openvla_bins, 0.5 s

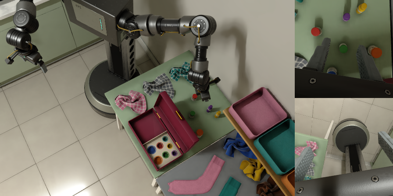R -539 -161 1383, -3 40 91, -86 -48 18, 110. L 333 -13 1654, 28 33 90, 17 91 -38, 45. Base. Camera 1753, 3 -40 -91

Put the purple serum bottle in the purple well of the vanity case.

128 128 128 128 128 128 255 160 146 189 128 146 143 105 128 128 128
